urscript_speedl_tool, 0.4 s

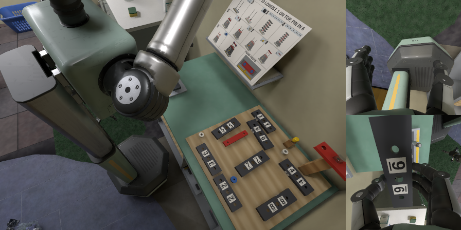R 36 522 800, 0 100 0, -91 0 -42, 48, tips 0 -43 144, 23 24 146, 0 23 147, -23 24 146. L -532 1230 654, -5 98 -20, 89 13 43, 126, tips 0 76 145, 23 -74 147, 0 -74 147, -23 -74 147. Base. Camera 1701, 2 86 51, 100 -2 0

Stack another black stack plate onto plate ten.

speedl(in_tool([-0.002, 0.088, 0.009, 0.00, 0.00, 0.00]), a=5) # right
rq_move(187) # right
set_thumb([0.000, 0.000, 0.000]) # right
set_index([0.000, 0.000, 0.000]) # right
set_middle([0.000, 0.000, 0.000]) # right
set_ring([0.000, 0.000, 0.000]) # right
speedl(in_tool([0.000, 0.000, 0.000, 0.00, 0.00, 0.00]), a=5) # left
rq_move(0) # left
set_thumb([0.000, 0.000, 0.000]) # left
set_index([0.000, 0.000, 0.000]) # left
set_middle([0.000, 0.000, 0.000]) # left
set_ring([0.000, 0.000, 0.000]) # left
set_base([0.000, 0.000, 0.000])
